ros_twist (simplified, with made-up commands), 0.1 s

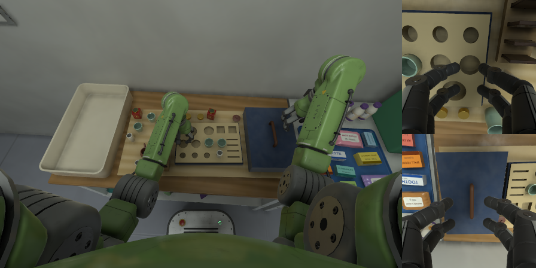R 447 -351 279, 0 0 -100, 0 100 0, 43, tips 18 -30 147, 18 30 147, -18 30 147, -18 -30 147. L 475 86 110, 0 -1 -100, 0 100 -1, 25, tips 19 20 147, 18 -21 147, -18 -21 146, -18 21 146. Base. Head 0 62. Camera 97 -1 865, 47 0 -88, 0 -100 0

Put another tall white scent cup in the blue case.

right_twist: {linear: {x: 0.000, y: 0.000, z: 0.000}, angular: {x: 0.00, y: 0.00, z: 0.00}}
right_gripper: {position: 0.044}
right_thumb: {thumb_x: 0.000, thumb_y: 0.000, thumb_z: 0.000}
right_index: {index_x: 0.000, index_y: 0.000, index_z: 0.000}
right_middle: {middle_x: 0.000, middle_y: 0.000, middle_z: 0.000}
right_ring: {ring_x: 0.000, ring_y: 0.000, ring_z: 0.000}
left_twist: {linear: {x: 0.078, y: 0.206, z: -0.007}, angular: {x: 0.00, y: 0.00, z: 0.00}}
left_gripper: {position: 0.025}
left_thumb: {thumb_x: 0.000, thumb_y: 0.000, thumb_z: 0.000}
left_index: {index_x: 0.000, index_y: 0.000, index_z: 0.000}
left_middle: {middle_x: 0.000, middle_y: 0.000, middle_z: 0.000}
left_ring: {ring_x: 0.000, ring_y: 0.000, ring_z: 0.000}
cmd_vel: {linear: {x: 0.000, y: 0.000}, angular: {z: 0.00}}
head: {pan: 0.00, tilt: 0.00}
